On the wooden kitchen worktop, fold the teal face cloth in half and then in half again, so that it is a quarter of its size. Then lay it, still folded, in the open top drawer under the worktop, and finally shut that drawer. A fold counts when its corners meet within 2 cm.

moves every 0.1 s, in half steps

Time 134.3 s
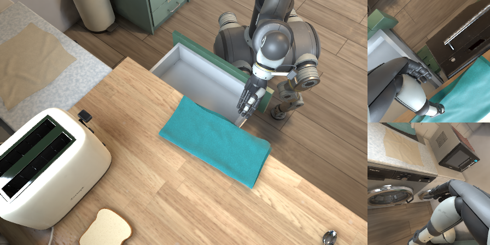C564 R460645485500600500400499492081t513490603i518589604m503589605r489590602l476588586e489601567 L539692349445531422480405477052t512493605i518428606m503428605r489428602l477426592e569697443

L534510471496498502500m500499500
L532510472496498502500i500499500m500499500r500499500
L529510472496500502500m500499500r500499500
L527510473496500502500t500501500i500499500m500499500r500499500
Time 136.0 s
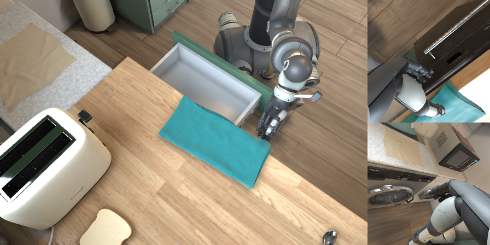C564 R460645485500600500400500492081t513490603i518589604m503589605r489590602l476588586e489601567 L552697334446523419483403484056t512495605i518426606m503426605r489426602l477424591e578696437

L490496481496498505500t500500499i500501500r500501500
L488496480495498506500t500497500m500501500
L485498480495500506500t500492500i500504500m500504500l500501500
L485498480497500503500t500500501i499500500m500501500
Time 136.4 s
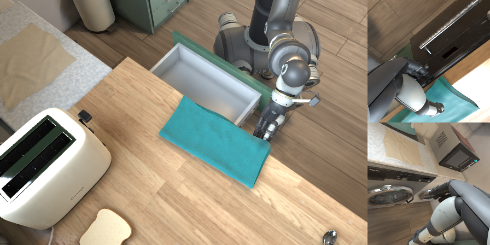C564 R460645485499600500400499492081t513490603i518589604m503589605r489590602l476588586e489601567 L549696329445517418487402488048t513490605i518429606m503429605r489427602l477426591e575696434

L487498481t500502500r500501500
L490498484i500498500
L490498487t500500499i500501500m500502500r500502500l500502500
L494496492t500497500m500501500r500503500
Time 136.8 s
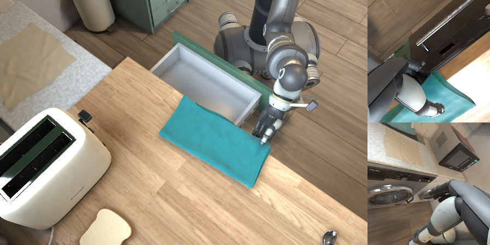C564 R460645485500600500400499492081t513490603i518589604m503589605r489590602l476588586e489601567 L547695326445517418487402488051t513492604i517428606m503429605r489428602l477427591e574695431

L498496496t501486499i500507500m500504500r500505500l500505500
L501494498t500498500i500501500r500502500l500503500
L501492498t500498500i500503500m500505500r500504500l500504500
L500492500t499500500i500504500m500505500r500505500l500504500
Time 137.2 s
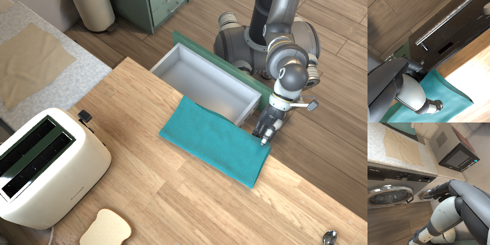C564 R460645485500600500400499492081t513490603i518589604m503589605r489590602l476588586e489601567 L547694326446518418487402487042t513487604i517432606m503433605r489432602l477432591e573695430

L500494500t500490499m500502500r500506500l500504500
L500496500t502476495i500512498m500505499l500504500
Lt504465487i500519495m500510497r500504500l500504500
Lt500508501i500499500m500502500r500499500l500499500
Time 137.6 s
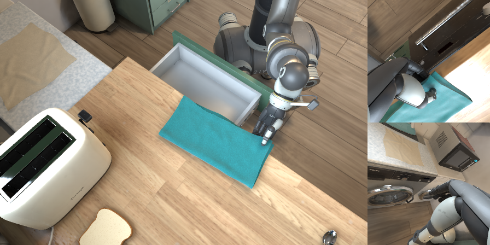C564 R460645485500600500400499492081t513490603i518589604m503589605r489590602l476588586e489601567 L547693326446517418487402487005t515462599i517447603m503441604r489438602l477437591e573695430

Lt498516504i500496501m500500501r500502500l500502500
L500498500t498520506i500494502m500499502
L500500500t499503502i500503501m500502501r500504500l500504500
L500502500t500500501i500499500m500499500r500505500l499505500
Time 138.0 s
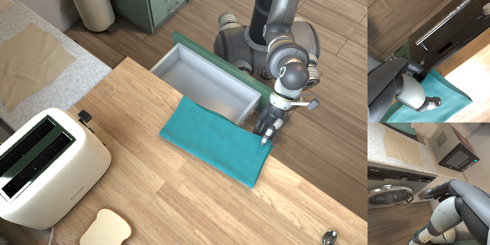C564 R460645485500600500400499492081t513490603i518589604m503589605r489590602l476588586e489601567 L547693326446518418487402487026t512480605i517442606m503440605r489440602l477439591e573695430

L500504500t501486497i500506499m500504499r500506500l499506500
L500504500t503471489i500514496m500509498r500506500l500506500
L502506501t503469486i500516495m500510497
L502506501t505469481i499519492m500511496r500503500l500503500
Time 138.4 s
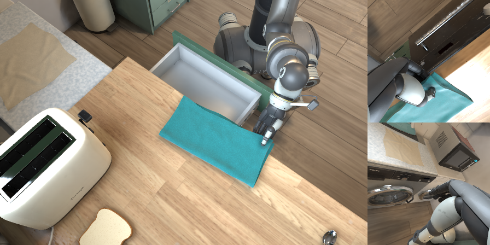C564 R460645485500600500400499492081t513490603i518589604m503589605r489590602l476588586e489601567 L547694326446517418487402488001t514462600i518449604m503448603r489447602l477445591e573695430

L502506501t505472482i499519492m500509497r500503500l500503500
L502506501t505473482
L502506501t506473481i500521491m501508497r500503500l500503500
Lt505472480i499523490m501509497r500503500l500503500
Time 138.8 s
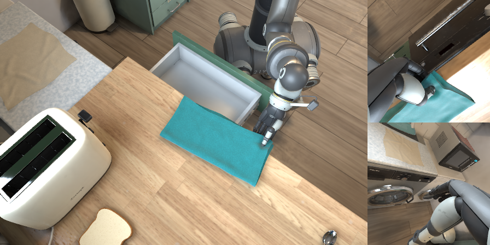C564 R460645485500600500400499492081t513490603i518589604m503589605r489590602l476588586e489601567 L548695326446517418487402488000t515460600i520448604m503450603r489450602l477449592e573695431

Lr500503500
Lt504472480m500510496l500502500
Lt504471479i496523490r500502500l500502500
Lr500502500
Lt504470479i496524489m501510496l500502500
Lt504470478
Lr500501500
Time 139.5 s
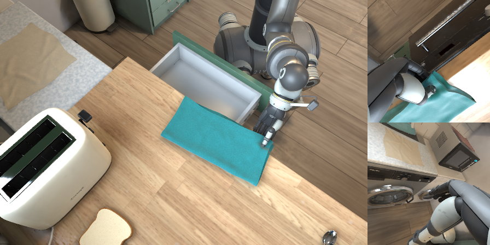C564 R460645485500600500400499492081t513490603i518589604m503589605r489590602l476588586e489601567 L548695326446518418487402487000t515460601i520449605m503451604r489454602l477453592e574695431

L498494499497500497500t504469477i497525488m501511495l500501500
L496484499494502492500r500501500
L494476500490504487500
L493474502487504484500i498526488r500501500e513500497
